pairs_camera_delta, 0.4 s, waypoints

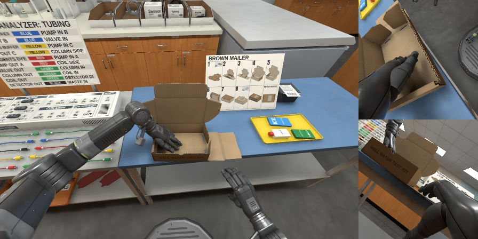R 200 268 605, -30 -11 95, -24 -95 -19, 96, tips 15 -12 123, 21 105 124, 4 106 126, -12 107 122, -28 105 102. L -100 129 663, -28 66 69, -95 -12 -28, 28, tips 55 -104 74, 26 -139 102, 2 -155 100, -17 -142 101, -39 -121 88. Base. Head -3 46. Camera 1397, 0 -67 -74

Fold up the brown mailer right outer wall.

R: position x=-4 y=+11 z=+34 rotation rx=+2.8 ry=+1.0 rz=+2.7 thumb thumb_x=+0 thumb_y=+0 thumb_z=+0 index index_x=+0 index_y=+1 index_z=+0 middle middle_x=+0 middle_y=+0 middle_z=+0 ring ring_x=+0 ring_y=+0 ring_z=+0 little little_x=+0 little_y=-1 little_z=+0 | L: position x=-1 y=+9 z=-5 rotation rx=-0.3 ry=-0.3 rz=+0.6 grip=-1 thumb thumb_x=+0 thumb_y=+0 thumb_z=+1 index index_x=+1 index_y=-5 index_z=-6 middle middle_x=+5 middle_y=+5 middle_z=+6 ring ring_x=+0 ring_y=-3 ring_z=-4 little little_x=-1 little_y=-2 little_z=-3 | base forward=+0 left=+0 turn_left=+0.0 | head pan=-0.1 tilt=-0.1
